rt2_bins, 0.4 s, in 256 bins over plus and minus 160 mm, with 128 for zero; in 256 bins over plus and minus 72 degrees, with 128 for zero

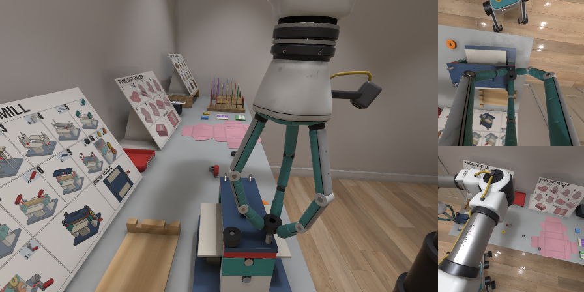R 471 -68 160, 0 0 -100, 72 69 0, 20, tips 0 -16 198, 14 8 199, -14 8 199. Base. Camera 633 127 364, -34 -86 -38, -93 35 5

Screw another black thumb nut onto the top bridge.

0 128 127 118 128 128 128 248 128 128 128 128 128 128 128 128 128 128 128 128
